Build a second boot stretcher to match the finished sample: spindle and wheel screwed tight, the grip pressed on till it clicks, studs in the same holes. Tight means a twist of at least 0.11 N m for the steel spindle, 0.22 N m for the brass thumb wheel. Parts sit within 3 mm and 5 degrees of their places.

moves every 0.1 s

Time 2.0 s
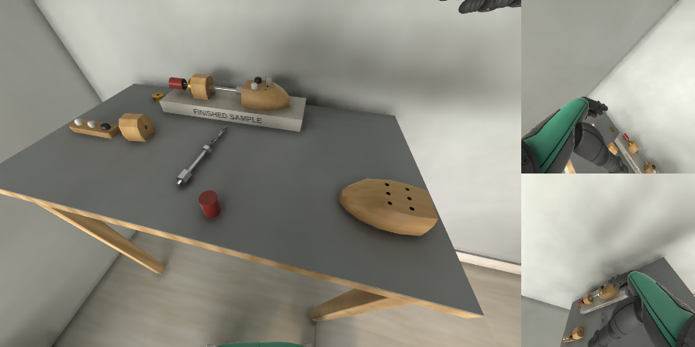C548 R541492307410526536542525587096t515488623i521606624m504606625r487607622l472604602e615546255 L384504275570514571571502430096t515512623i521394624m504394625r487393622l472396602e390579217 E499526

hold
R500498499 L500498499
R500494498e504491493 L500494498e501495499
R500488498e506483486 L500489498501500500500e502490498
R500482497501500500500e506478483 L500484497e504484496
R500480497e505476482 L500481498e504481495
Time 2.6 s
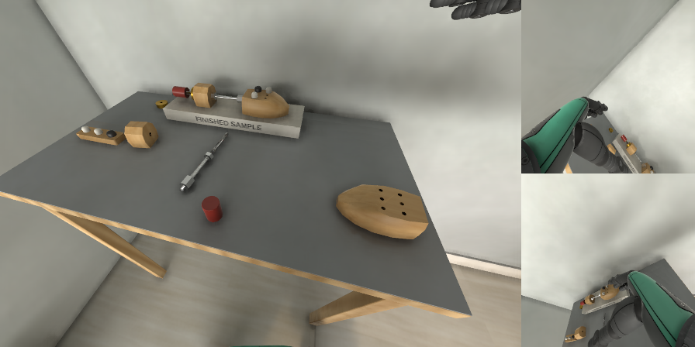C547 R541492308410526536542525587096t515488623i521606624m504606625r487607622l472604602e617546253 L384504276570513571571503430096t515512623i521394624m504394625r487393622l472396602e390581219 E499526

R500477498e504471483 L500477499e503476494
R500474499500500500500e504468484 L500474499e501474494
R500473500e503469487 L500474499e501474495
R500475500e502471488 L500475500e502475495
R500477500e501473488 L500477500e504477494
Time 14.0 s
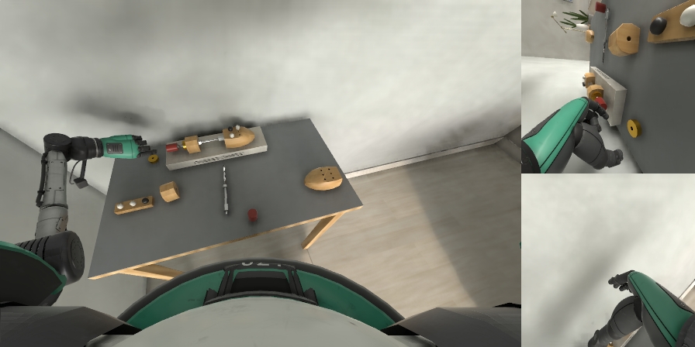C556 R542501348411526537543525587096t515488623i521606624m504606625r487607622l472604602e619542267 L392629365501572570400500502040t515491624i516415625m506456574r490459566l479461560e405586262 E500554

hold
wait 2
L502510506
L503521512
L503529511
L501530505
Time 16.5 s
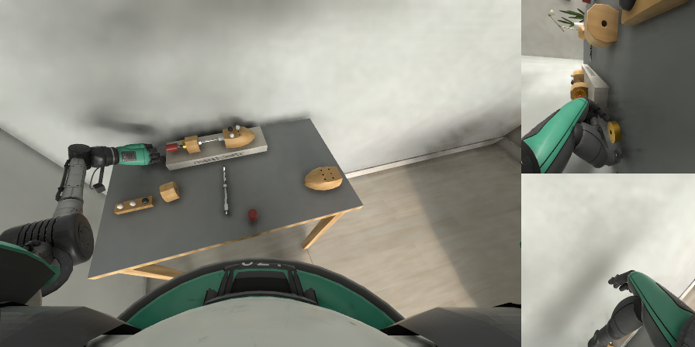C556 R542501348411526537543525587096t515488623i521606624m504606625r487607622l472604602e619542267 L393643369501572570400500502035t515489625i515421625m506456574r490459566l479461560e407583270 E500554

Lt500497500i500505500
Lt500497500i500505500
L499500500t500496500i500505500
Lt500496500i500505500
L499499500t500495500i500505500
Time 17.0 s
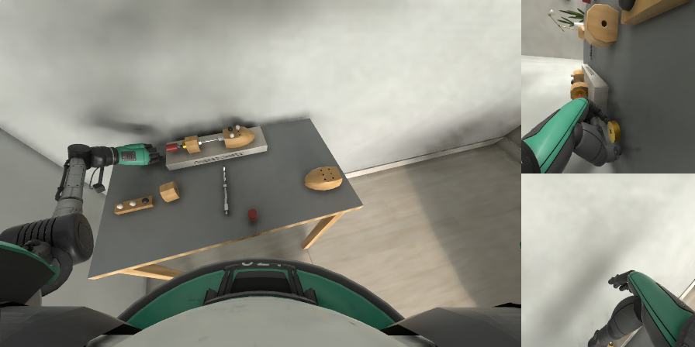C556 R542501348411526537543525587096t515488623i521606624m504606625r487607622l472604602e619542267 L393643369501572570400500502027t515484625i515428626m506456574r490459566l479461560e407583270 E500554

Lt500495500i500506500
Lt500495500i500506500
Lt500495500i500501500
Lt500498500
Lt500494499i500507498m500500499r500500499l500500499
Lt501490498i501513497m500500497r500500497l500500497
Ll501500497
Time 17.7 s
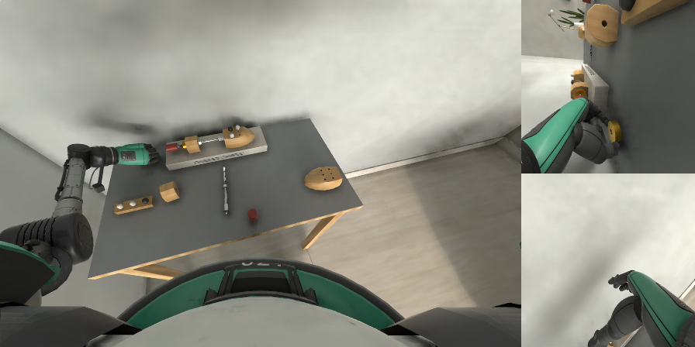C556 R542501348411526537543525587096t515488623i521606624m504606625r487607622l472604602e619542267 L393643369501572570400500502018t515478625i515433625m506456572r490459564l478461558e407583270 E500554

Lt501490498i502512497m500500497r500500497
Lm500500497r500500497l501499497
Lt500490498m500500497
Ll500500498
Lt500499500i500499501
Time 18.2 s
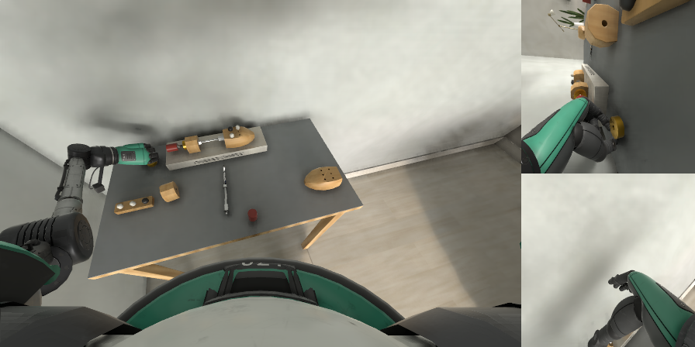C556 R542501348411526537543525587096t515488623i521606624m504606625r487607622l472604602e619542267 L393643369501572570400500502003t515469623i517444623m506456568r491460561l479460555e407583270 E500554

Lt500508501i499488502m500500502r500500502l500500502
Lt500515502i498480503m500501504r499500504l500500502
Lt500516501i499480501r499500504
Lm500500503l500500502
Li500495500m500499503r500500502
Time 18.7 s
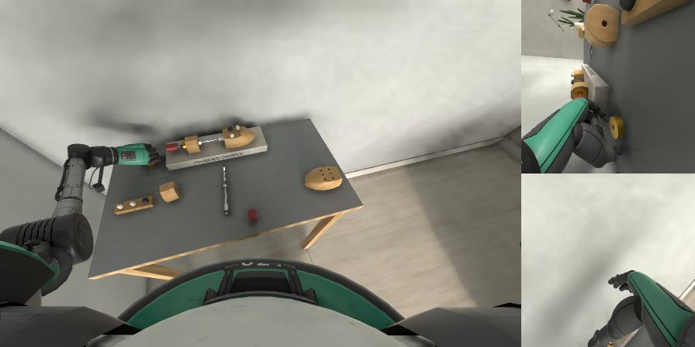C556 R542501348411526537543525587096t515488623i521606624m504606625r487607622l472604602e619542267 L393643369501572570400500502031t515485624i515421625m506457573r490460565l479460557e407583270 E500554

Lm500499502l500500502
hold
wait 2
L500500499l501501501
L499500498
L498500496
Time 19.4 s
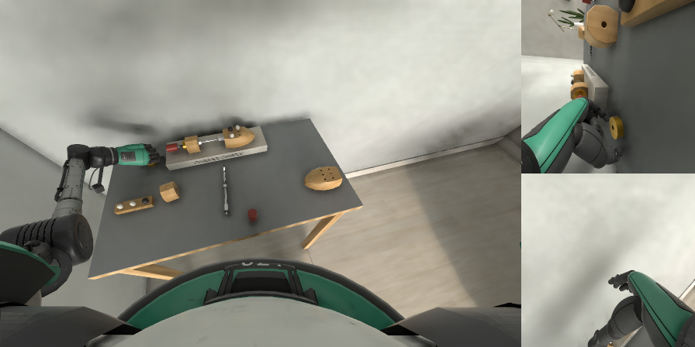C556 R542501348411526537543525587096t515488623i521606624m504606625r487607622l472604602e619542267 L393643368501572570400500502033t515486624i515421626m506456574r490460566l479461560e407583269 E500554

L498499496
L499500496
L499500496
L499500497
hold
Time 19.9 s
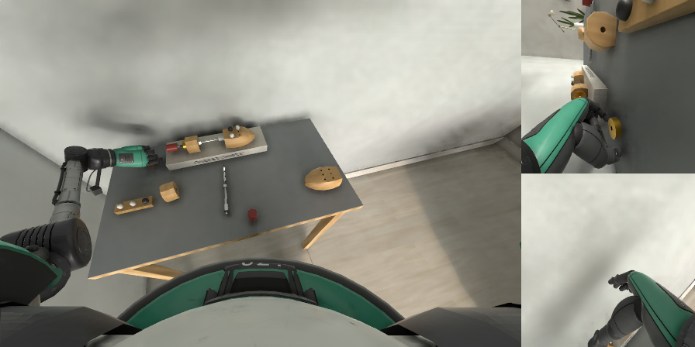C556 R542501348411526537543525587096t515488623i521606624m504606625r487607622l472604602e619542267 L392643366501572570400500502033t515486624i515421626m506456574r490460566l479461560e407584268 E500554

hold
L499499496
L499499492
L499500490
L500500491
L500500494
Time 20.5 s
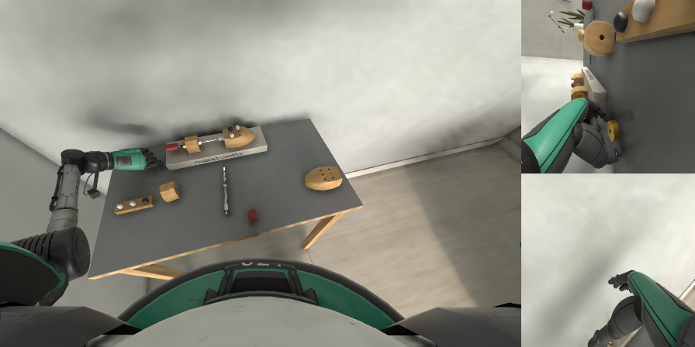C556 R542501348411526537543525587096t515488623i521606624m504606625r487607622l472604602e619542267 L392643363501572570400500502033t515486624i515421626m506456574r490460566l479461560e406586264 E500554

hold
hold
hold
Lt500495500i500505500
hold
Lt500495500i500505500
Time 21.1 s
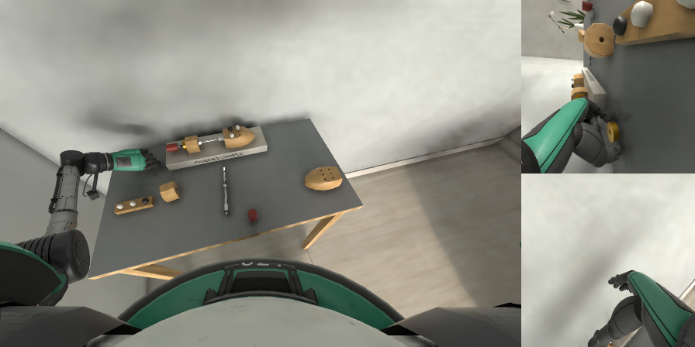C556 R542501348411526537543525587096t515488623i521606624m504606625r487607622l472604602e619542267 L392643362501572570400500502028t515483624i515424626m506456574r490460566l479461560e406586263 E500554

Lt500496500i500506500
Lt500496500i500506500
Li500501500
Lt500496500
Lt500497500i500506499
Lt500489498i501515497m500500497r500500497l500499498
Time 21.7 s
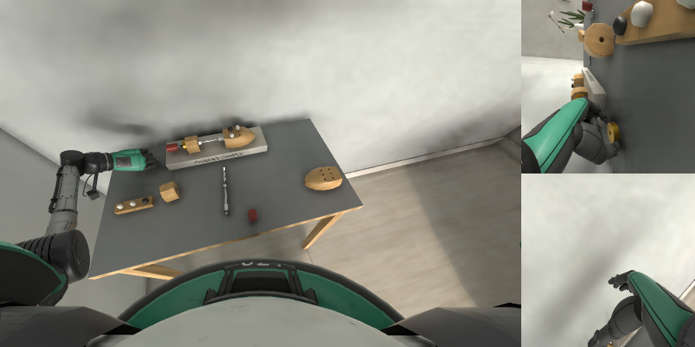C556 R542501348411526537543525587096t515488623i521606624m504606625r487607622l472604602e619542267 L392643362501572570400500502021t515478624i515428626m507456574r490460566l479461560e406586263 E500554

Lt501482495i502522494l500500497
Lt502479494i503522493m500500497r500500497l501500497
Lt502478494i504522493m500500497r500500497l501500497
Lm500500497r500500497
Lm500500497r500500497l500500498
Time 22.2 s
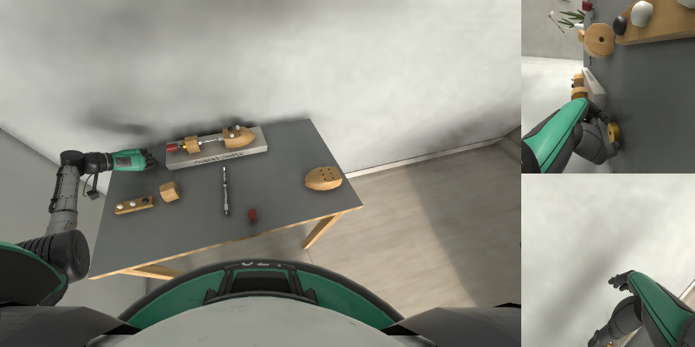C556 R542501348411526537543525587096t515488623i521606624m504606625r487607622l472604602e619542267 L392643362501572570400500502019t515477624i516431625m507456569r490460562l479461555e406586263 E500554

Lm500500497r500500497l500500498
hold
Ri501500500r500492501l500499501 Lm500500497r500499497l500499498
Ri502500500m501500500r500462496l502480507
Rm502500500r502437471l505448498 Lt502478494m500500497l500499498
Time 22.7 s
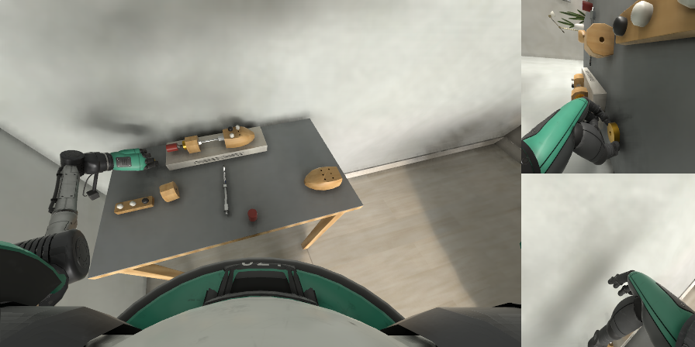C556 R542501348411526537543525587096t515488623i522605624m504606625r487581621l473592608e619542267 L392643362501572570400500502019t515477624i516431625m507456565r490459558l479460552e406586263 E500554

Ri502500500r502446450l507438471
Rr502474451l505459452 Li502521494m500499498r500499499l500499499
Rr501495473l502486464
Rl500499485
Rr501500498l501500498 Lr499499499
R499500500r500500498l501500498
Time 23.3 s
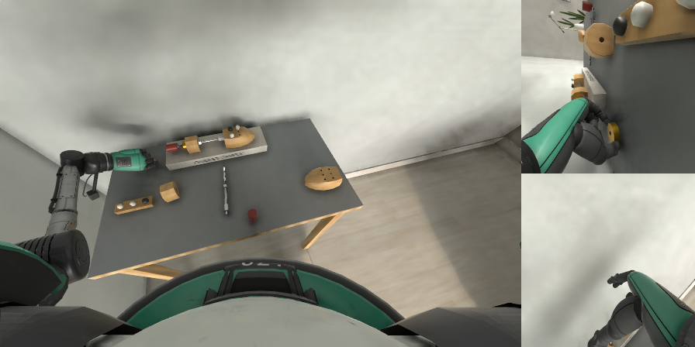C556 R542501348411526537543525587096t515488623i524605624m506606625r490539568l478538564e619542267 L392643362501572570400500502019t515477624i516431625m507455563r490459557l478459551e406586263 E500554

R496502500498498502500l501500498
R490506500496496506500r500500499
R484510501493494510500l500500498e497506503
R477512501490491514500e496507505
R472514500487489519500e495510505
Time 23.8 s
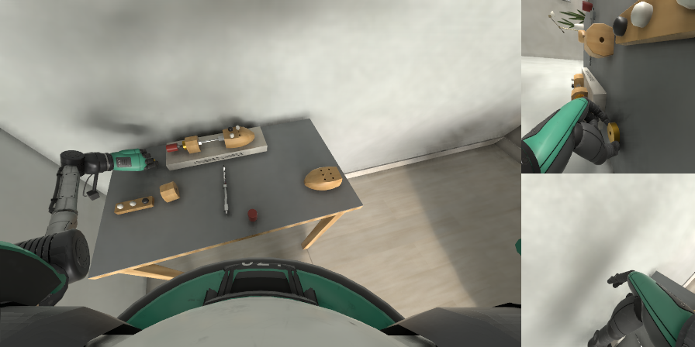C556 R535504348405517527531538587096t515488623i524605624m506606625r490540566l479538561e618544269 L392643362501572570400500502019t515477624i516431625m507455563r490458556l478459551e406586263 E500554

R468517499483488524500l500501499e493515506
R466516499479487528500e491518507
R464517500474487532500e488521509
R465516502470488536500e487522508
R469516507465489540500e486524507
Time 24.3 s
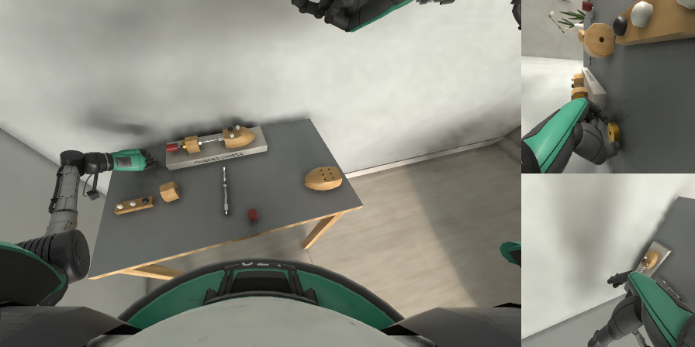C556 R517511348405471507482574565096t515488623i524605624m506606625r490540566l479539560e612553273 L392643362501572570400500502019t515477624i516431625m507455563r490458556l478459551e406586263 E500554

R473518513460491542500e483527506
R477525520455494543500e481530504
R481535526450497544500e479531501
R484549532444499543500e478532498
R485566535440502542500e476532496
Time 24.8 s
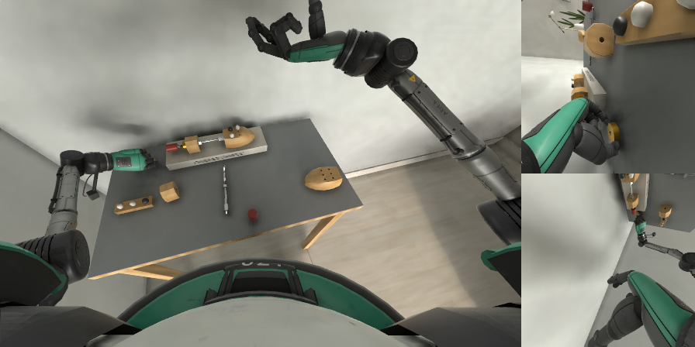C556 R508525361447429547420560499096t515488623i524605624m506606625r490540566l479539560e602568274 L392643362501572570400500502019t515477624i516431625m507455563r490458556l478459551e406586263 E500554

R483586533436504539500e474533494
R478606524433506535500e473533491
R474620512431508531500
R472625499430511526500
R475615493435515519500e470521495
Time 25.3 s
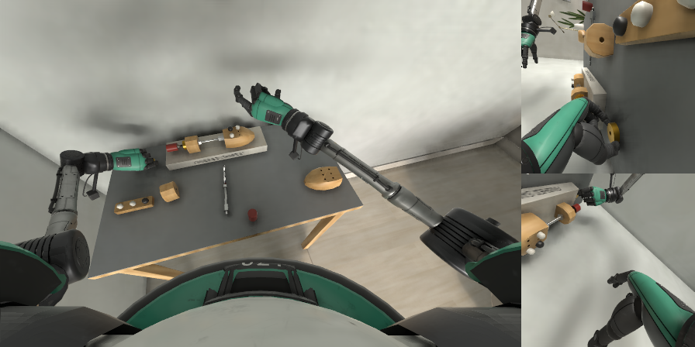C556 R498583373485506599403482486096t515488623i524605624m506606625r490540566l479539560e588584270 L392643362501572570400500502019t515477624i516431625m507455563r490458556l478459551e406587263 E500554

R480591492446515508500e468516501
R482567490456511498500e469510507
R481549484462506493500e471504512
R478540475464500492500e472502512
R475532466466495493500e473501511
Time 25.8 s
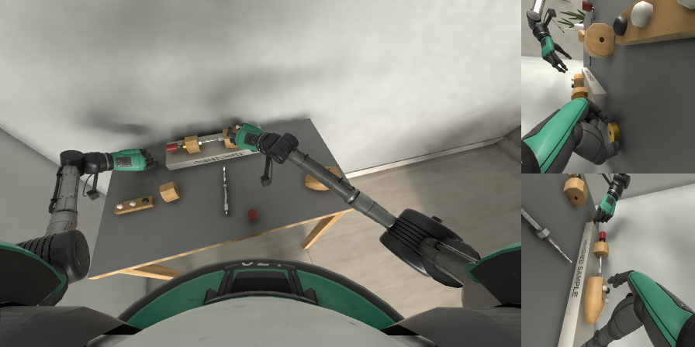C556 R488622365502575566403485520096t515488623i524605624m506606625r490540566l479539560e572589273 L392643362501572570400500502019t515477624i516431625m507455563r490458556l478459551e406586263 E500554

R474525459468491494500e474501509
R474516456471489494500e476500508
R476509455474487495500e478499507
R479503457477486497500e480498506
R483498461481486498500e483497505
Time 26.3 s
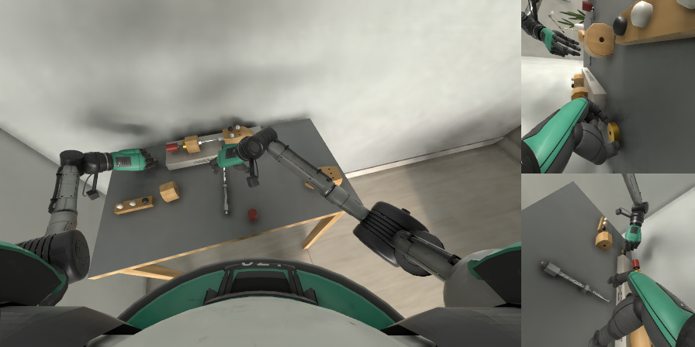C556 R475631340501598522400501503096t515488623i524605624m506606625r490540566l479539560e560589277 L392643362501572570400500502019t515477624i516431625m507455563r490458556l478459551e406587263 E500554

R486495467484487499500e485497504
R490495473487489499500e488498504
R493495480490492500500e491499503 Lt503478494r500499500
R496497487494495500500
R498498494497497500500
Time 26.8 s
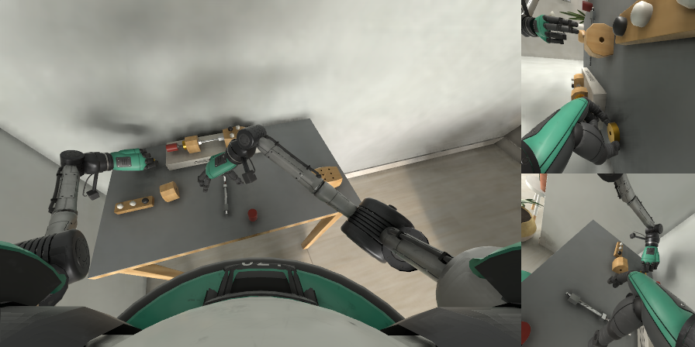C556 R469629327500600502401500486096t515488623i524605624m506606625r490540566l479539560e555589278 L392643362501572570400500502019t516477624i516431625m507455563r490458556l478459551e406586263 E500554

R499499498
hold
hold
hold
Rt500505501i500492501m500495500
Rt500510501i500486501m500489500
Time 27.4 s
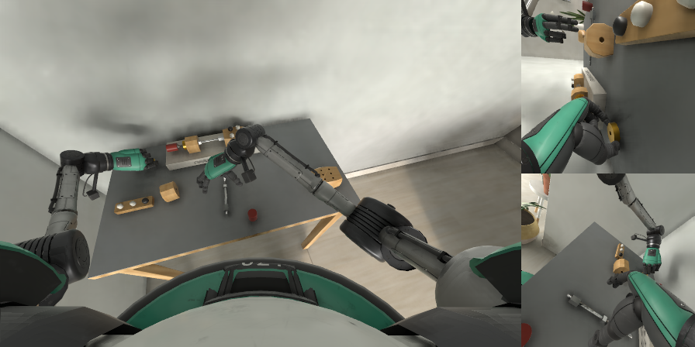C556 R469629326500600500401500484096t515491624i524600625m506603625r490540566l479539560e554588279 L392643362501572570400500502019t516477624i516431625m507455563r490457556l478459551e406586263 E500554

Rt500511501i500486500m500488500
Rt500513500i500489500m500488500
Rt500512500i500488500m500488500
Rt500513500i500487500m500488500
Rt500513500i500488500m500488500
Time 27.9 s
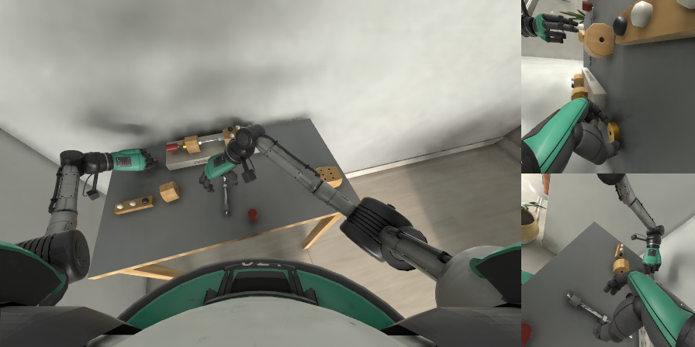C556 R469629326500600500401500484056t515510624i524579625m506583625r490540566l479539560e554588279 L392643362501572570400500502019t516477624i516431625m507455563r490457556l478459551e406586263 E500554

Rt500512500i500495500m500488500
Rt500509500i500495500m500495500
Rt500502500m500495500
Rt500502500
Rt500505499i499497499m500496499
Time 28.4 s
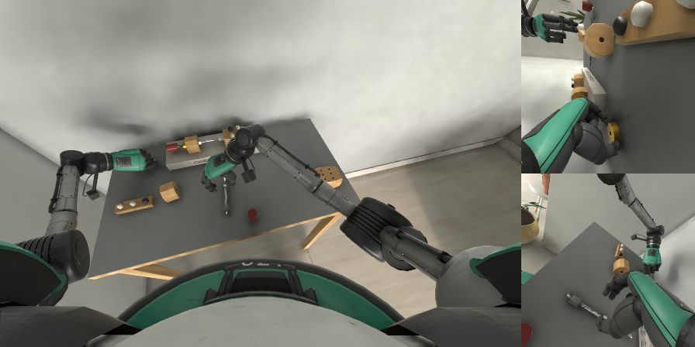C556 R469629326500600500401500484038t515520624i524572625m506573625r490540566l479539560e554588279 L392643362501572570400500502019t516477624i516431625m507455563r490457556l478459551e406586263 E500554

Rt500501500i499500500m500499500
Rt500503500i500498500m500498500
Rt500499500i501501500m501500500
hold
Rt500499500i500501500m500501500
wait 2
R498511503
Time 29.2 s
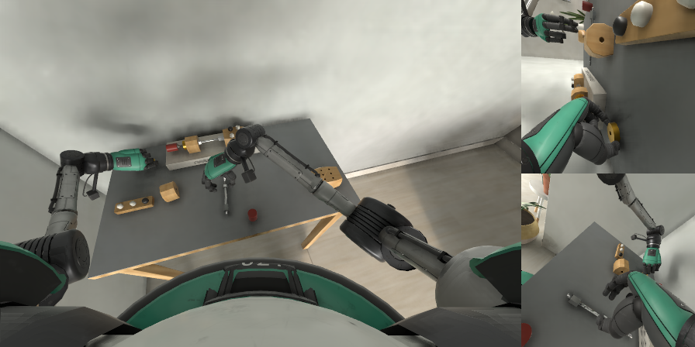C556 R469629326500600500401500484035t515521624i524572625m506572625r490540566l479539560e554588279 L392643362501572570400500502019t516477624i516431625m507455563r490457556l478459551e406586263 E500554

R497523505
R497529504
R498528502500501501500
R500524500
R501519499
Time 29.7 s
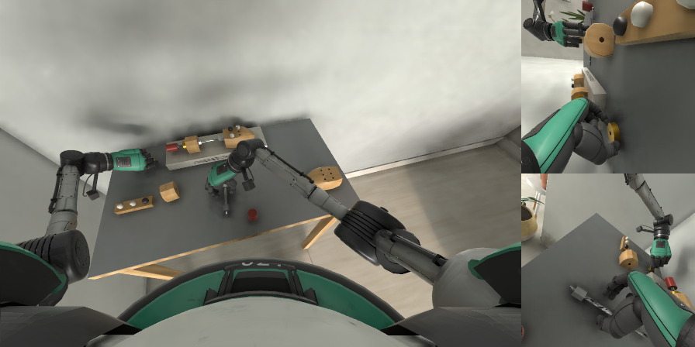C556 R468643328500600500401500485035t515521624i524572625m506572625r490540566l479539560e551589277 L392643362501572570400500502019t516477624i516431625m507455563r490457556l478459551e406587263 E500554

R500510500
R500504500
hold
hold
Rt499500500
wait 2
R501501500t499504500i500496500m500495500
R502500501
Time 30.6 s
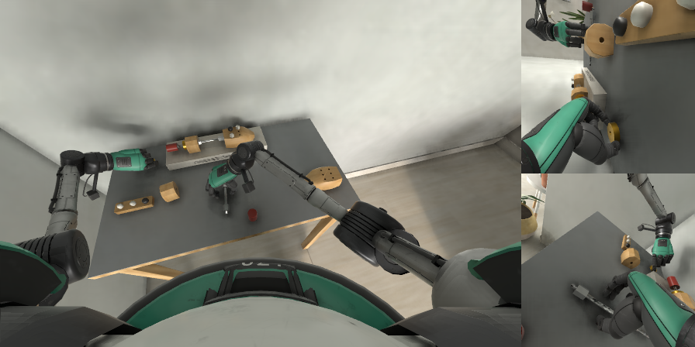C556 R468644328500600500401500485035t515521624i524571625m506572625r490540566l479539560e551590277 L392643362501572570400500502019t516477624i516431625m507455563r490457556l478459551e406586263 E500554

Ri500496500
Rt499504500i500496500m500495500
Rt499504500i500496500
Ri500496500m500495500
Rt500505500i500496500m500495500
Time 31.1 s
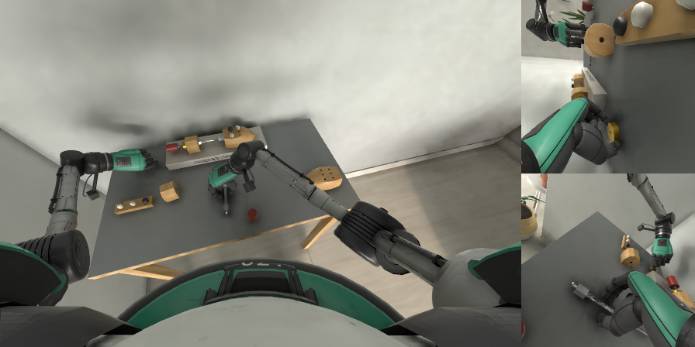C556 R468644328500600500401500485023t515525624i524564625m506564625r490540566l479539560e551590277 L392643362501572570400500502019t516477624i516431625m507455563r490457556l478459551e406587263 E500554

Rt500505500i500496500m500495500
Rt500505500i500496500m500495500
Rt500506500i500496500m500495500
Rt500506500i500496500m500495500
Rt500507499i500496500m500495500
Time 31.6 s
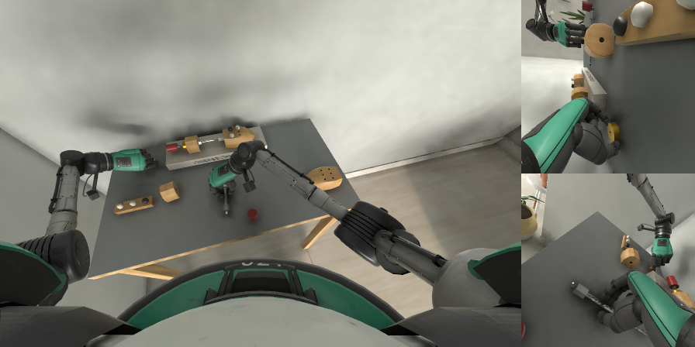C556 R468644328500600500401500485013t515529625i524558625m506556625r490540566l479539560e551590277 L392643362501572570400500502019t516477624i516431625m507455563r490457556l478459551e406586263 E500554

Rt500508499i500495500m500495500
Rt500507499i500495500m500496500
Rt500501500i500495500m500499500
Rt500504499i500499500m500498499
Rt500508498i499499499m500496498r500501498l500500498
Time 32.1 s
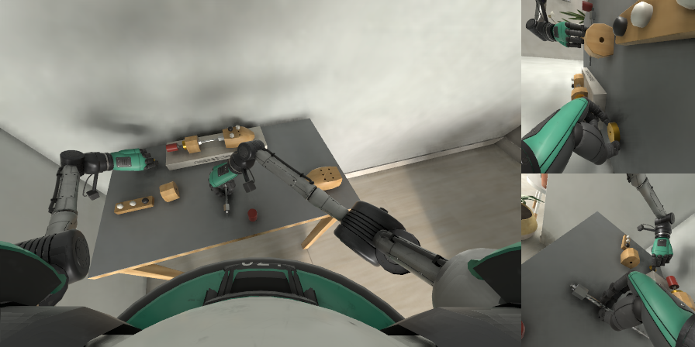C556 R468644328500600500401500485005t515533625i524553626m506553626r490540566l479539560e551590277 L392643362501572570400500502019t516477624i516431626m507455563r490457556l478459551e406587263 E500554

R501500500t501512496i499497498m500494497r500500497l501500497
Rr500500497
Rt501512497i499496499m499493497r500500497l501501497 Lt501478494
Ri499495498r500500497
Rr500500497l500500498
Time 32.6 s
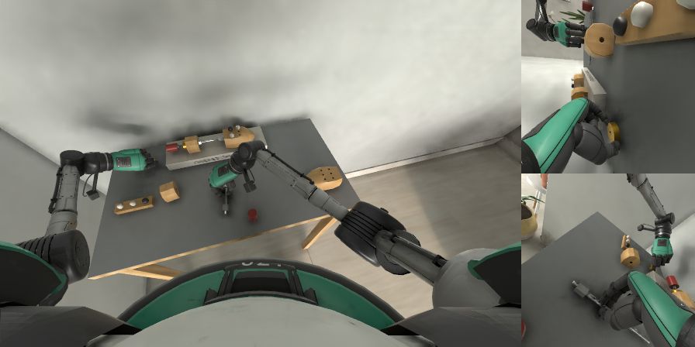C556 R469644328500600500401500485003t516535625i524554625m506552626r490540561l479540555e551590277 L392643362501572570400500502019t516477624i516431626m507455563r490457556l478459551e406587263 E500554

Rr500500497l500500498
hold
R500496500r500501497l500501498 L500496500
R500487500 L500487500
R500476500500501500500 L501476500
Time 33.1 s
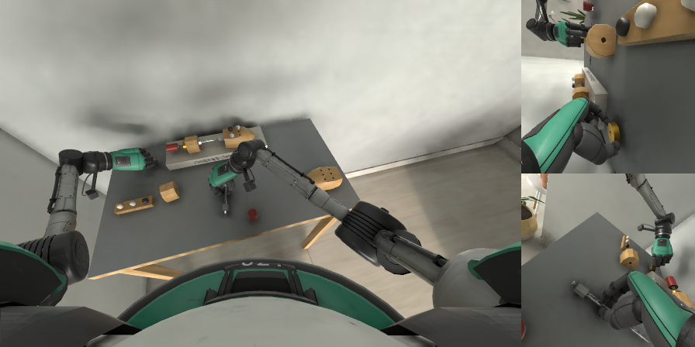C556 R469642328500600500401500485003t516535625i524553625m506552626r491541558l479540553e552590277 L392641362501572570400500502019t516477624i516431626m507455563r490457556l478459551e406587262 E500554

R500465499500505500500r499501499l500501499 L503466500
R506458502500512500500 L511460498500501500500
R518454507500520500500e523499500 L523455494500502500500e504508486
R529455511499527500500r500501499l500501499e533496501 L536458490500503500500
R535458513499530500500e533497498 L547466488
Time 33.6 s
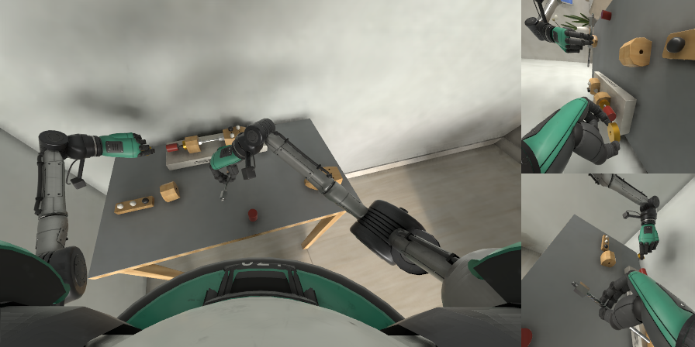C556 R475621330500600500401500512003t516535625i524553625m506552626r490542557l478542552e562589277 L400621360502572569400500504019t516477624i516431626m507455563r490457556l478459551e407590255 E500554

R536462514499531500500 L555475486500503500500
R534465514499531500500 L558484484499503499500
R533464514500531499500 L559489484500503499500
R532465513500531499500 L560494484500503499500
R533464514500532499500 L561496483500504499500
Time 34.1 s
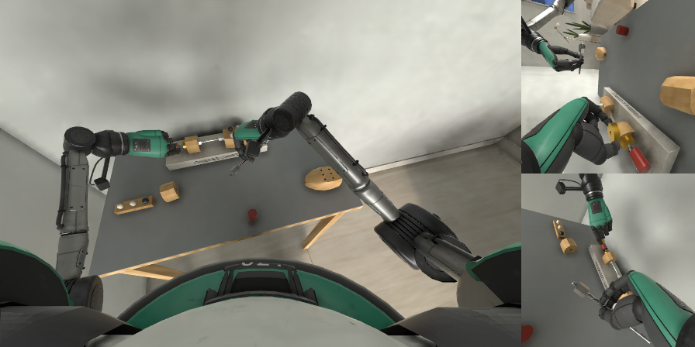C556 R493602337500600501422499563003t516535625i524553625m506552626r490542556l478542551e572588275 L429612351505572569400500508019t516477624i516431626m507455563r490457556l478459551e415597244 E500554

R534463514499532500500 L561497483500504500500e521510486
R535461515499531500500 L561498483500504500500e523509487
R535461515499529499500 L561499483500504499500e522507488
R533462514500525499500 L560500482500504499500e520506488
R528468512500519499500 L559500482500503500500e509503490
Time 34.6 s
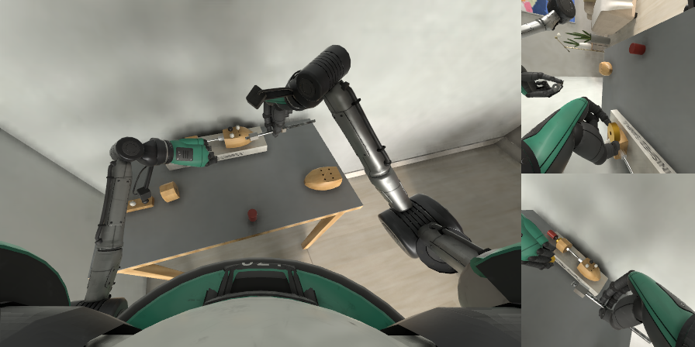C556 R510582345499600501465499594003t516535625i524553625m506552626r490542556l478542551e573585280 L461611342510572569401500514019t516477624i516431626m507455563r490457556l478459551e426601237 E500554

R520477509499512499500 L560501482500503500500e505501493
R510488505499506499500 L560502483500503500500e505501496
L559504482500504499500e505501499
L559506482500504499500e506501502
L559508482500503500500e507501504
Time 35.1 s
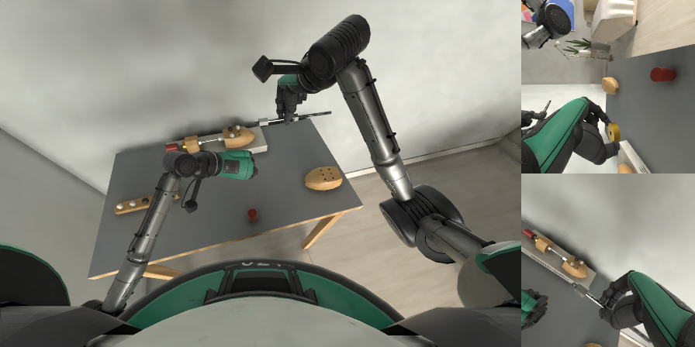C556 R516576347500600500476500597003t516535625i524553625m506552626r490542556l478542551e573582283 L492612333513572568402500519019t516477624i516431626m507455563r490457556l478459551e429602236 E500554

L559511483500503500500e505501509
L556517483500503499500e507501509
L552525484500503499500e506501510
L546533486501503500500e502500513
Rt499511497r500501500 L537541488e502500510
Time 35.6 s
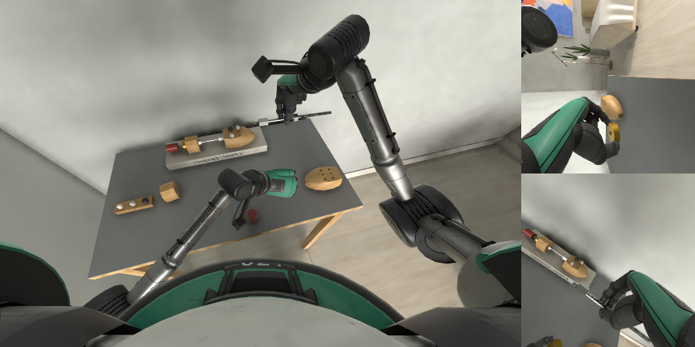C556 R516576347500600500476500597003t516535625i524553625m506552626r490542556l478542551e573582283 L521623325516572567403500524019t516477624i516431626m507455563r490457556l478459551e433602241 E500554

L527544491500502499500e500499510
L517541494500502499500e499498509
L507534498
L501526500
L499517500
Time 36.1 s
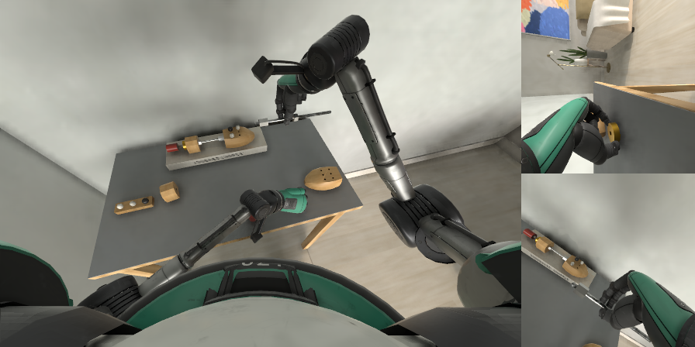C556 R516576347500600500476500597003t515535625i524553625m506552626r490543556l478542551e573582283 L530641322518572567403500526019t515477624i515432625m507455563r490457556l478459551e434602244 E500554

L498510499
L498509500
hold
hold
Lt504479495
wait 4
R501499502
Rt501512496i499496499
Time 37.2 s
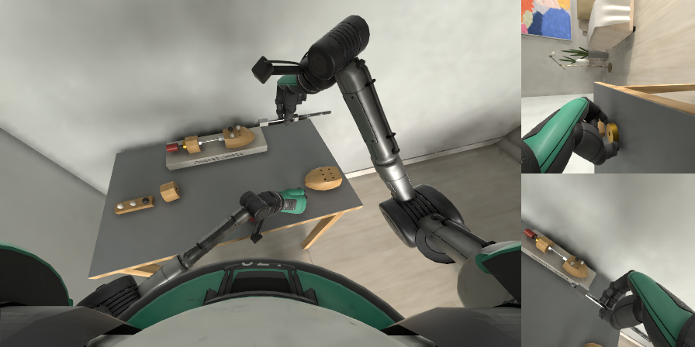C556 R516576347500600500476500597003t515535625i524553625m506552626r490543556l478542551e573582283 L530641323519571568403501526019t514477624i515432625m507455563r490457556l478459551e433602245 E500554

hold
R500500501
hold
Lt504483496i503517495
L498505500t502493499i501507499
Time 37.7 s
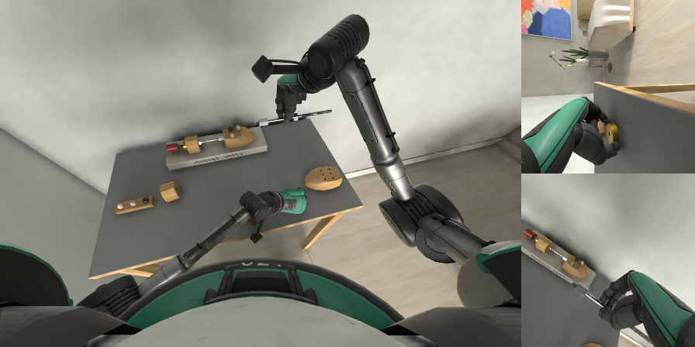C556 R516576347500600500476500597002t516535625i524554626m506552626r490543556l478542551e573582283 L530641323519571568403501526019t514478624i515432625m507455563r490457556l478459551e433602244 E500554

L498501500t500501500i500499500
L498500501t500501500i500499500
L499500501t500502500i500499500
Lt500502500i500499500
Lt500505500i500494500m500500501r500500501l500500501
